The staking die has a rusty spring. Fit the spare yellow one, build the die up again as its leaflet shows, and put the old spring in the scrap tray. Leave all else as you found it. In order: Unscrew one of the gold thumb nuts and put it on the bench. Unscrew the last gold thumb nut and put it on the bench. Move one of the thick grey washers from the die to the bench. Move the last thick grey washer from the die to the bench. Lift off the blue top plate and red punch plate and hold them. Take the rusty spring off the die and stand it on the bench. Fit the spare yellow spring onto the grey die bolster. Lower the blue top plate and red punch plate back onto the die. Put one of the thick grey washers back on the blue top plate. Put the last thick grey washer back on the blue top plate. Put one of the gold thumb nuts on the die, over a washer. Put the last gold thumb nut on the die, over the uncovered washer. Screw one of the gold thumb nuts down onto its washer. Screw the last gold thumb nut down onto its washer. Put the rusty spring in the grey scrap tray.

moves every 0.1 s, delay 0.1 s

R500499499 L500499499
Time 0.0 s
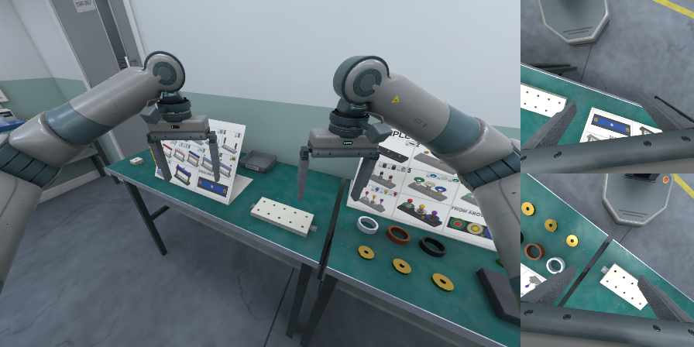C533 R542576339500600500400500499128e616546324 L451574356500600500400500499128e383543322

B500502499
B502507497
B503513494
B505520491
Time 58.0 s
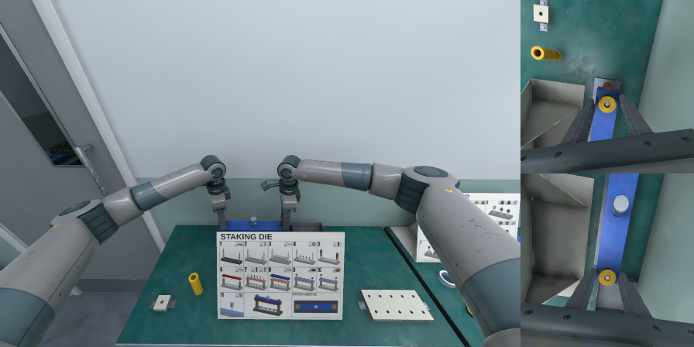C533 R526648376500600500498500600046e598569332 L462648376501600501482499598051e396588321

L501499499500512500500
L501499499500504500500
hold
hold
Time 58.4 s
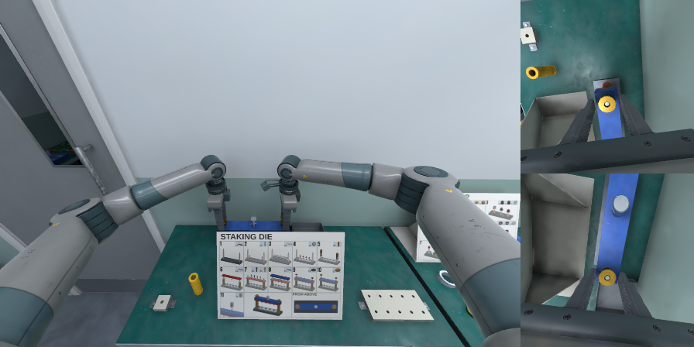C533 R526648376500600500498500600046e598569332 L462648376501600500498500600051e396588321

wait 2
L500499498500500500496
hold
L500499499500500500496
L500499499500500500496
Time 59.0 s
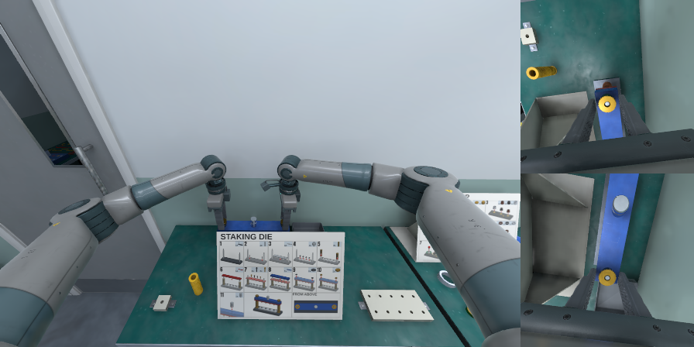C533 R526648376500600500498500600046e598569332 L462648376501600500498500600047e396588321

L500499499500500500496
L500499499500500500496
L500499499500500500496
L500499499500500500496
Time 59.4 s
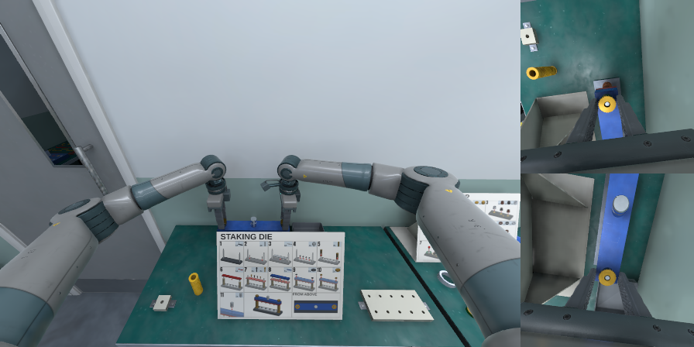C533 R526648376500600500498500600046e598569332 L462648376501600500498500600039e396588321

L500499499501500500496
L500499499501500500496
L500499499500500500496
hold
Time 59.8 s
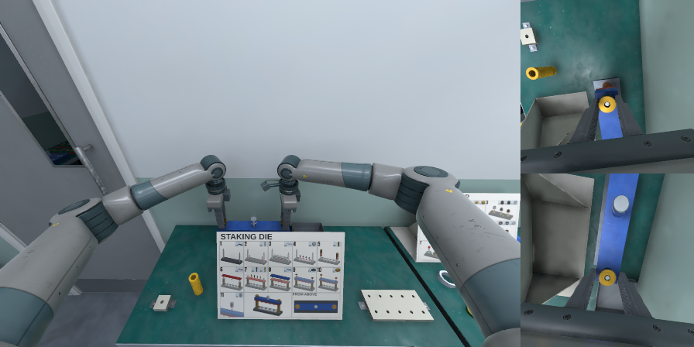C533 R526648376500600500498500600046e598569332 L462648376501600500498500600034e396588321

L501499499500500500496
hold
hold
hold
hold
hold
hold
L500499499
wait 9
L500499499500491500500
L500499499500475500500
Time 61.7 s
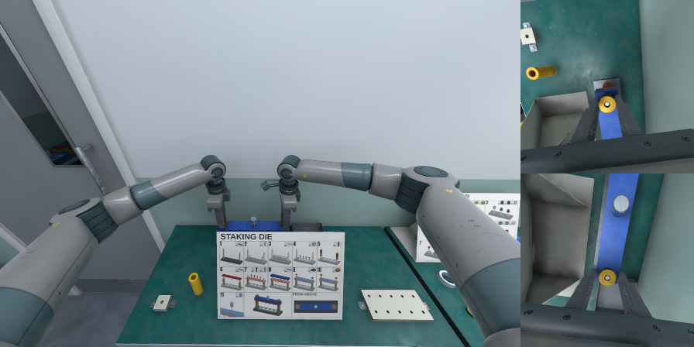C533 R526648376500600500498500600046e598569332 L462648376501600500498500600033e396588321

L500499499500461500500
L500499499500454500500
L500499499500452500500
L500499499500451500500
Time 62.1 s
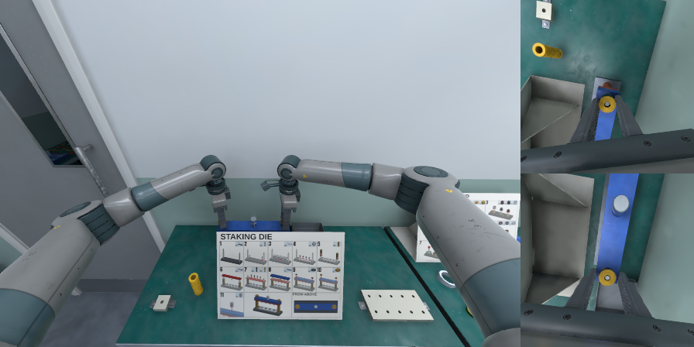C533 R526648376500600500498500600046e598569332 L462648376501600501460500592033e396590321

L500499499500451500500
L500499499500452500500
L500499499500452500500
L500499499500452500500
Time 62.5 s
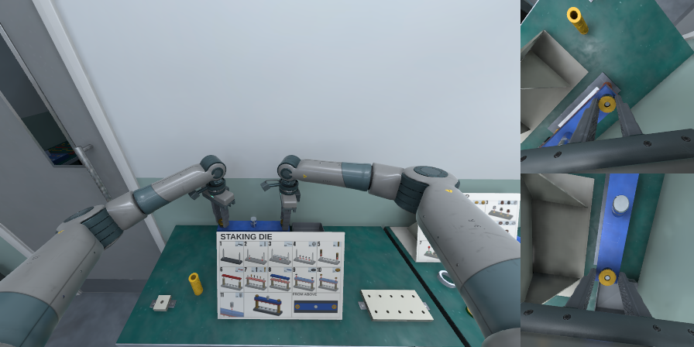C533 R526648376500600500498500600046e598569332 L462648376500600501412500547033e398594320

L501499499500451500500
L501499499500451500500
L500499499500452500500
L500499499500452500500
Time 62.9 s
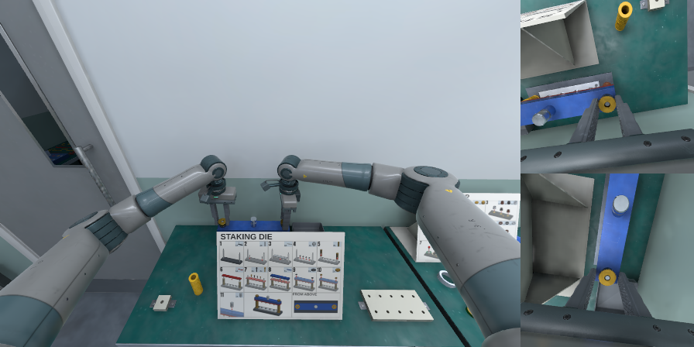C533 R525648376500600500498500600046e598569332 L462648376500600501401500489033e400598319

L500499499500452500500
L500499499501451500500
L500499499501451500500
L500499499500451500500
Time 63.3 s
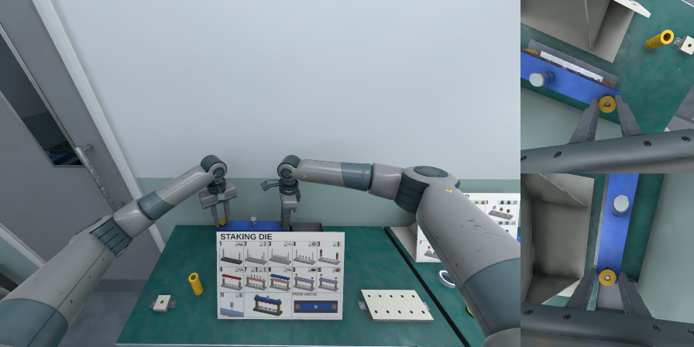C533 R526648376500600500498500600046e598569332 L462648376499600500419500441033e402601319

L500499499500452500500
L500499499500452500500
L500499499501452500500
L500499498501460500500
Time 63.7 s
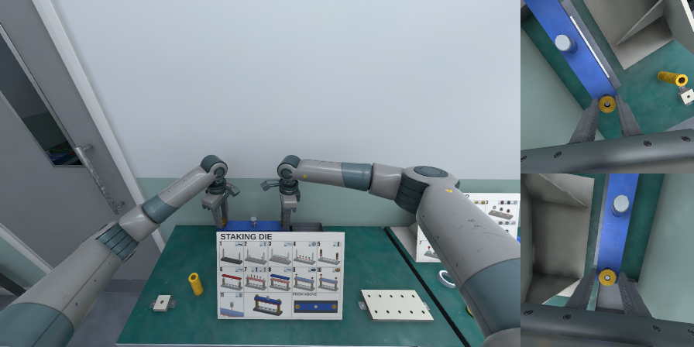C533 R526648376500600500498500600046e598569332 L462648376499600500467500406033e405606318

L500499498500476500500
hold
hold
hold
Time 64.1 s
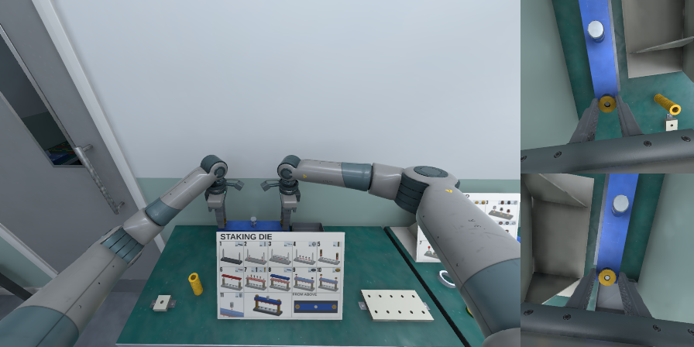C533 R525648376500600500498500600046e598569332 L462648376499600500502500400033e407609317

hold
L500498499
Le499495502
hold
L500497499e497492503
L500499499e503501501
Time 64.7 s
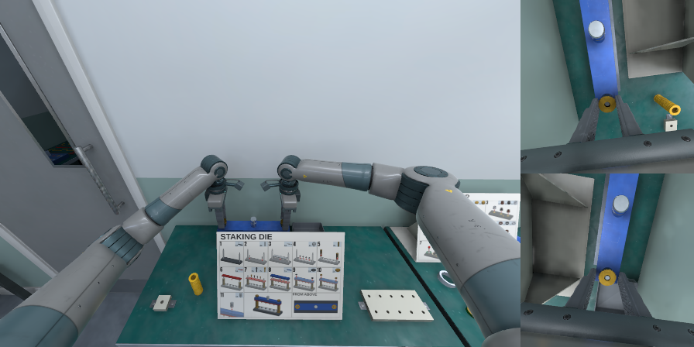C533 R526648376500600500498500600046e598569332 L462648376499600500502500400033e407608317

hold
hold
hold
hold
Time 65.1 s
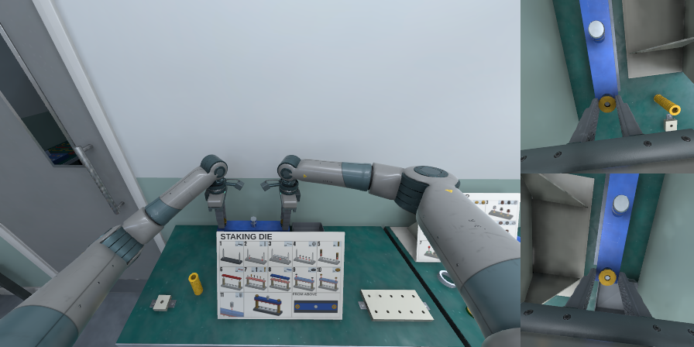C533 R526648376500600500498500600046e598569332 L462648376499600500502500400033e407608317

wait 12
L500499499500500500518
hold
hold
hold
hold
hold
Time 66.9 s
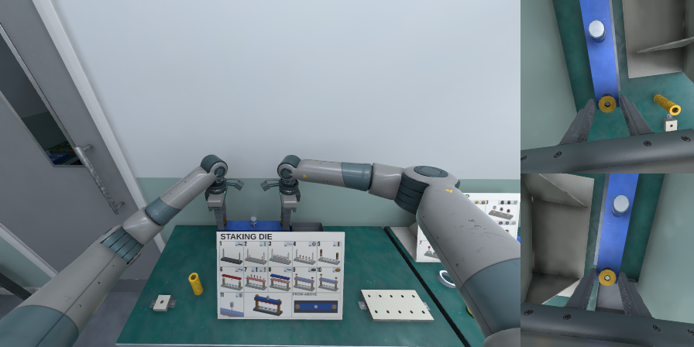C533 R526648376500600500498500600046e598569332 L462648376499600500502500400051e407608317

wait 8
L500499498500500500497
hold
L500499499500500500497
L500499499
L500499499501500500497
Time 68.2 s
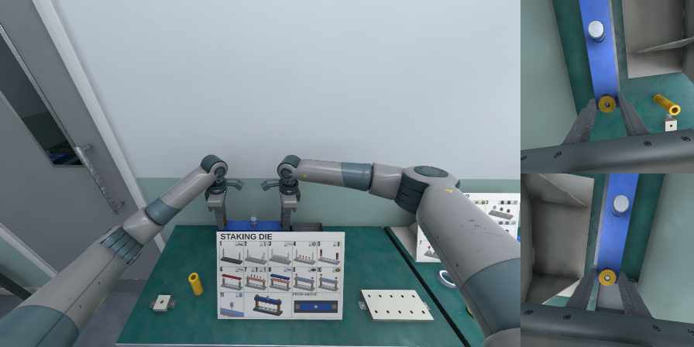C533 R526648376500600500498500600046e598569332 L462648376499600500502500400045e407608317

hold
L500499499500500500497
hold
L500499499500500500497
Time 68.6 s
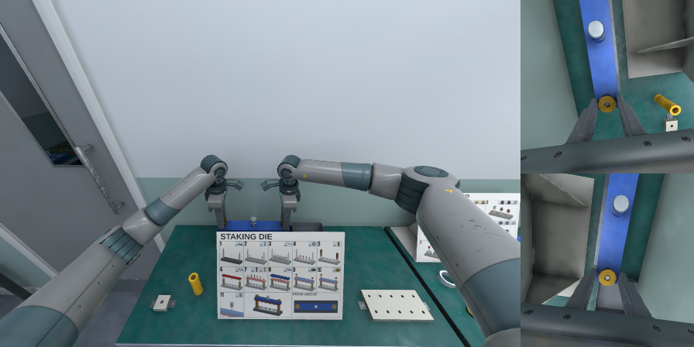C533 R526648376500600500498500600046e598569332 L462648376499600500502500400039e407609317

hold
L500499498500500500497
hold
L500499499500500500497
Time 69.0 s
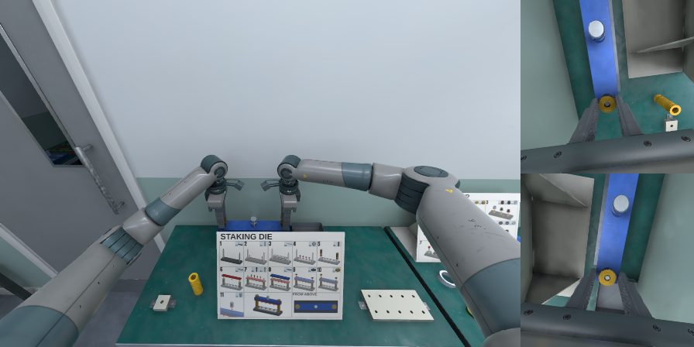C533 R526648376500600500498500600046e598569332 L462648376499600500502500400034e407609317

hold
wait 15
L500499499500500500518
hold
hold
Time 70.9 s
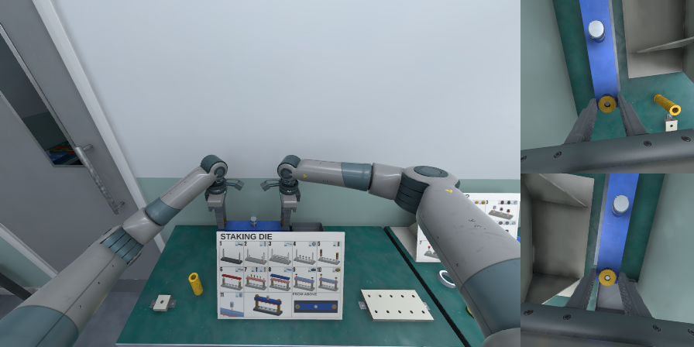C533 R526648376500600500498500600046e598569332 L462648376499600500502500400052e407609317

hold
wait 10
L500499499500506500500
L500499499500518500500
L500499499500529500500
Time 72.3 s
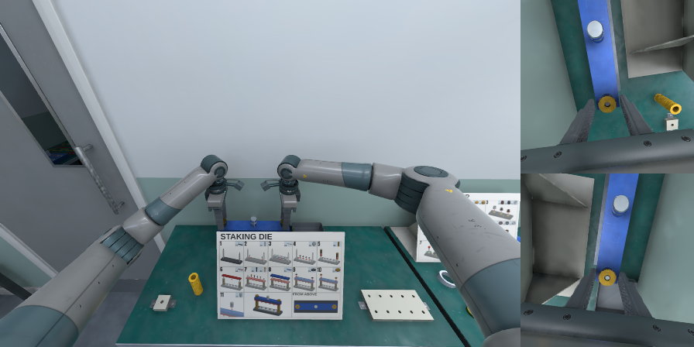C533 R526648376500600500498500600046e598569332 L462648376499600500498500400052e407608317

L500499498500535500500
L500499498500537500500
L500499498500538500500
L499498499499538500500
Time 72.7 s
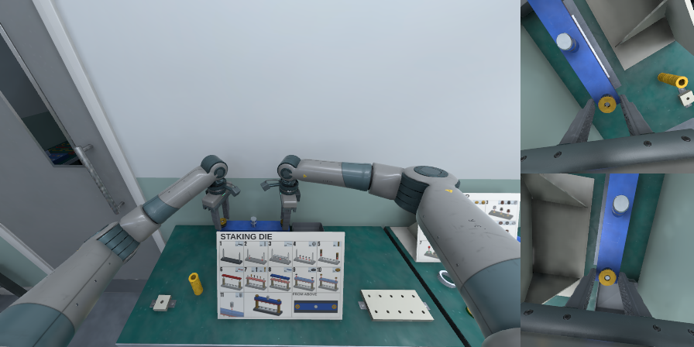C533 R526648376500600500498500600046e598569332 L462648376499600500457500410052e405606318

L499498499499537500500
L500499499499537500500
L500500499500537500500
L500499499500538500500
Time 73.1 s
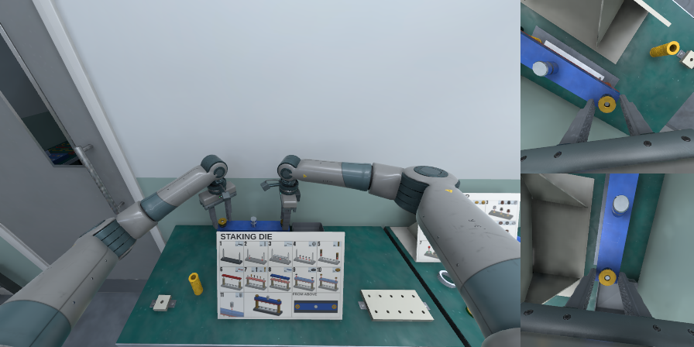C533 R526648376500600500498500600046e598569332 L462648376499600500421499439052e403603319

L500499499500538500500
L500498499499537500500
L500499499499537500500
L501498499500537500500
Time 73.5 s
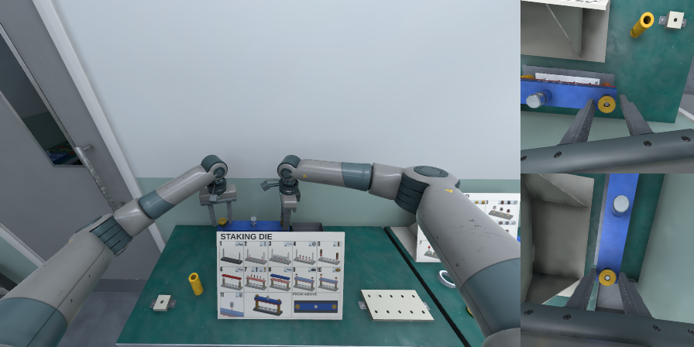C533 R526648376500600500498500600046e598569332 L461648376499600500401499486052e401599319

L501499498500538500500
L500499498500538500500
L500499499499537500500
L500499499499537500500
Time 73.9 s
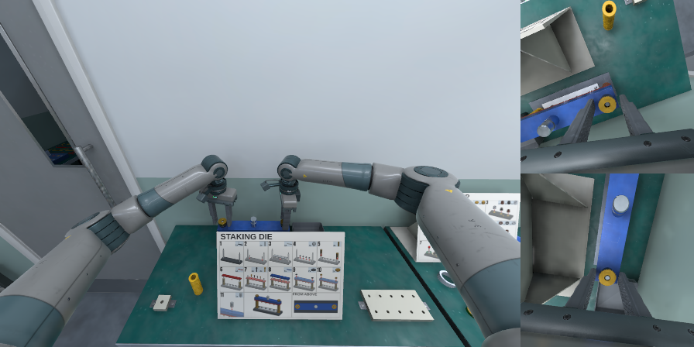C533 R526648376500600500498500600046e598569332 L462648375499600500404499527052e400597320

L500499499500537500500
L500499498500537500500
L500499499500537500500
L500498499500538500500
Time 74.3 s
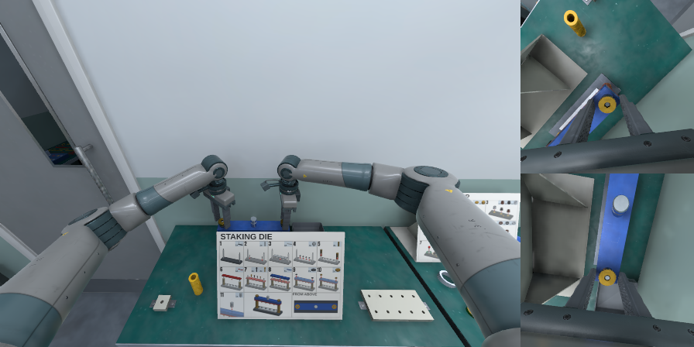C533 R526648376500600500498500600046e598569332 L462648375499600500426499567052e399595320

L500499499500538500500
L500499499499538500500
L500499499499537500500
L500499499499537500500
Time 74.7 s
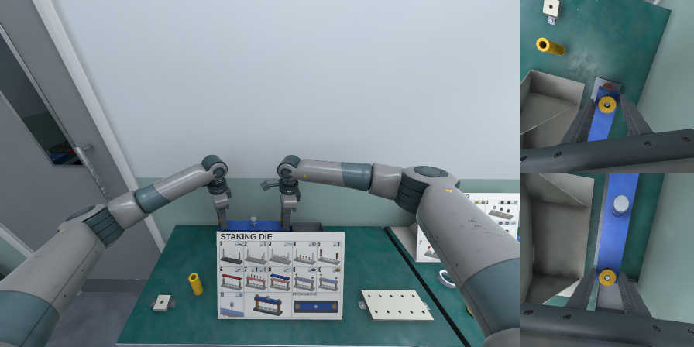C533 R526648376500600500498500600046e598569332 L462648376499600500470500595052e398592321

L501498499500531500500
L501499499500520500500
hold
L500499499
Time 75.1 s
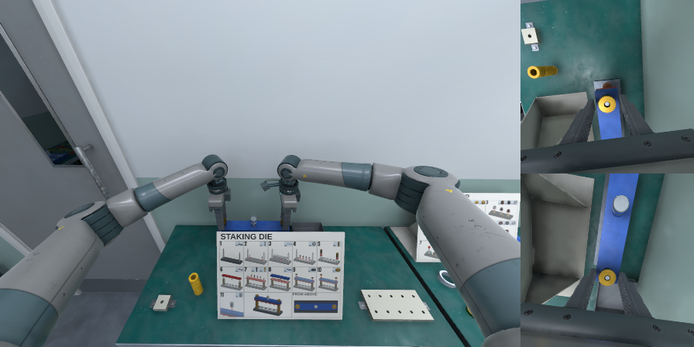C533 R526648376500600500498500600046e598569332 L462648376499600500497500600052e398590321

hold
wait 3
L500499498500500500497
hold
hold
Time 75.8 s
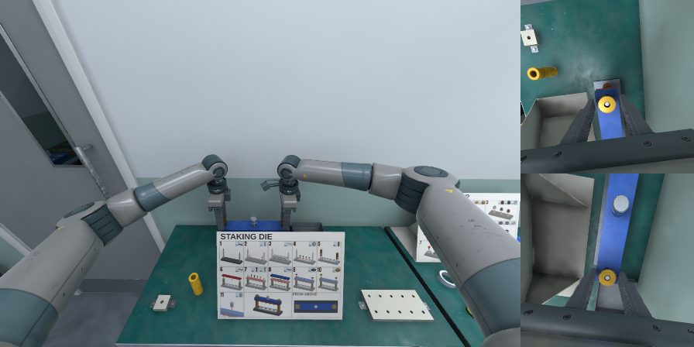C533 R526648376500600500498500600046e598569332 L462648376499600500498500600049e398590321

L500499499500500500497
hold
L500499499500500500497
hold
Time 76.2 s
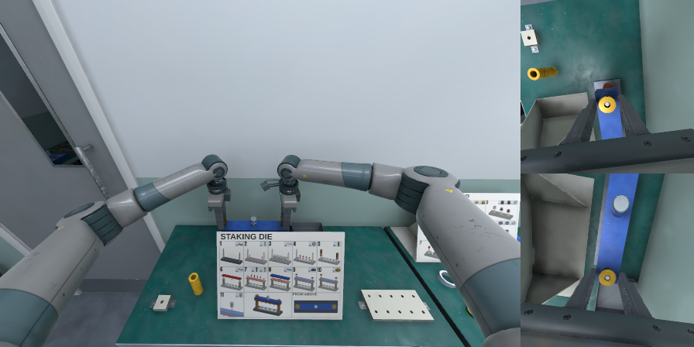C533 R526648376500600500498500600046e598569332 L462648376499600500498500600043e398590321

L500499499501500500497
hold
L500499499500500500497
hold
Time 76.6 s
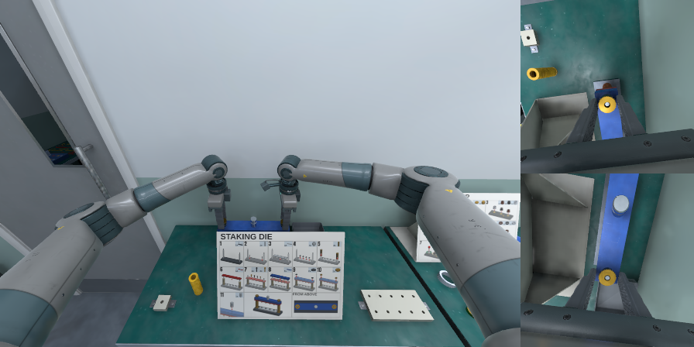C533 R526648376500600500498500600046e598569332 L462648376499600500498500600037e398590321

L501499499500500500497
hold
L501499499500500500497
hold
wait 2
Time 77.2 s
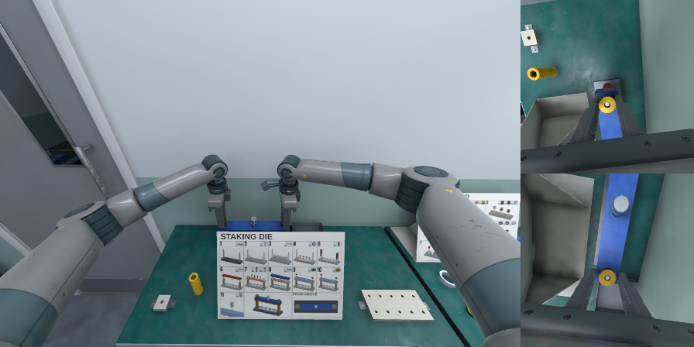C533 R526648376500600500498500600046e598569332 L462648376499600500498500600034e398590321

hold
hold
hold
hold
hold
hold
hold
L500499499
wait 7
L500499499500497500500
L500499499500491500500
L500499499500485500500
L500499499501482500500
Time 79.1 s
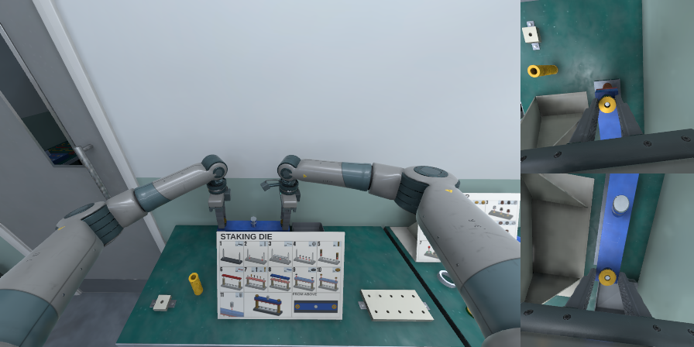C533 R526648376500600500498500600046e598569332 L462648376499600500492500600034e398591321

L500499499501481500500
L500499499500481500500
L500499499500481500500
L500499499501481500500
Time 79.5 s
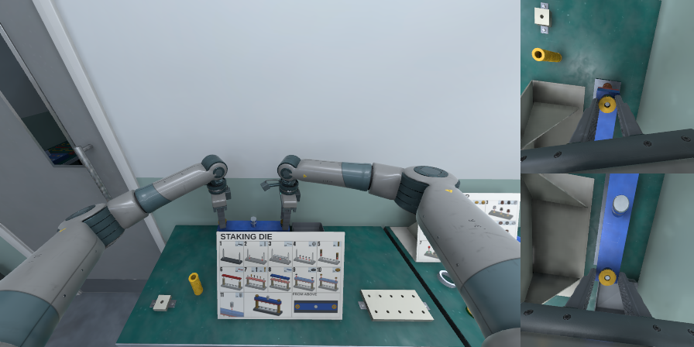C533 R526648376500600500498500600046e598569332 L461648376499600500469500595034e398592321

L500499499501481500500
L500499499500481500500
L500499499500481500500
L500499499501482500500
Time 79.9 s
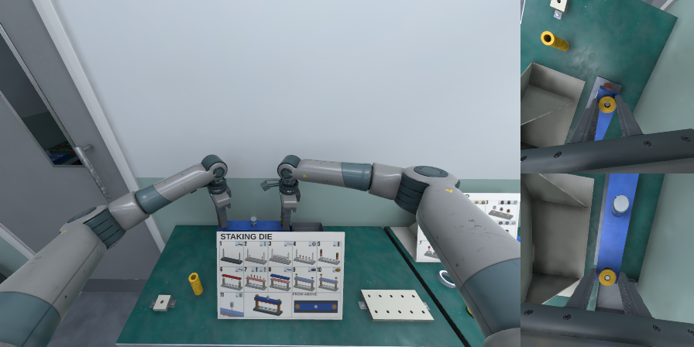C533 R526648376500600500498500600046e598569332 L462648376499600500445500584034e399594320

L500499499501482500500
L500499499501481500500
L500499499500481500500
L500499499500481500500
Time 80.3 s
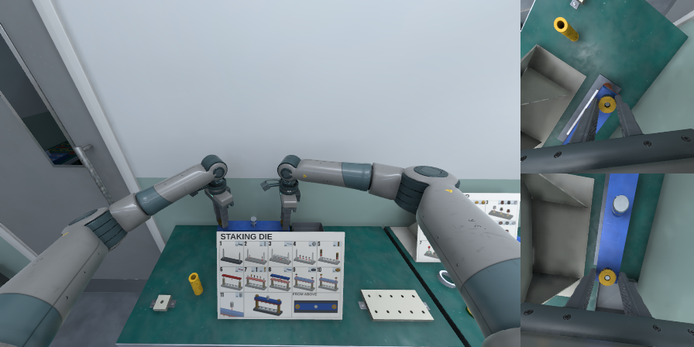C533 R526648376500600500498500600046e598569332 L462648376499600500428499569034e399595320

L500499499500481500500
L500499499501481500500
L500499499501484500500
hold
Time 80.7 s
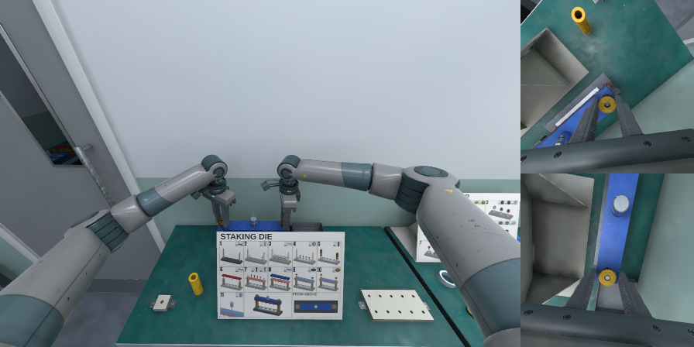C533 R526648376500600500498500600046e598569332 L462648376499600500415499553034e400596320

hold
hold
hold
L500499499500492500500
